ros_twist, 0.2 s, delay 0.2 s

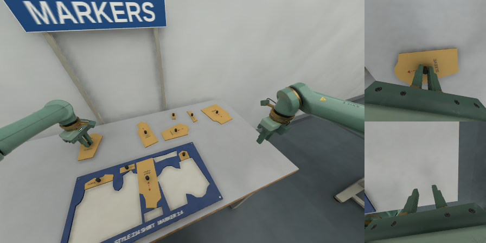R 508 -350 107, 0 0 -100, 40 -92 0, 34. L 540 477 25, 0 0 -100, -98 19 0, 13. Base. Camera 172 1 523, 73 1 -68, 1 -100 0

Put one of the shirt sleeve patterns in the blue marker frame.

right_twist: {linear: {x: 0.000, y: 0.000, z: 0.000}, angular: {x: 0.00, y: 0.00, z: 0.00}}
right_gripper: {position: 0.034}
left_twist: {linear: {x: -0.007, y: -0.017, z: 0.076}, angular: {x: 0.00, y: -0.01, z: -0.08}}
left_gripper: {position: 0.000}
cmd_vel: {linear: {x: 0.000, y: 0.000}, angular: {z: 0.00}}
